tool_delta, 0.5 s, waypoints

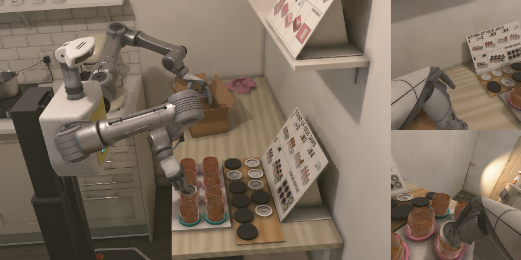R -86 1024 1300, 39 92 -8, 14 -15 -98, 0, tips 19 44 123, 20 57 125, 7 49 68, -11 47 60. L -28 873 1752, 4 94 -34, -99 0 -12, 55, tips 11 -2 134, 16 -100 136, 7 -47 80, -11 -44 71. Base. Camera 1101, -3 50 86, 100 5 0

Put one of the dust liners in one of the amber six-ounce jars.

R496499507499511502500t502513494i502487492m500500501r500500500 L500500500500500500501t500501500i500500500m500500500r500500500 B500500500
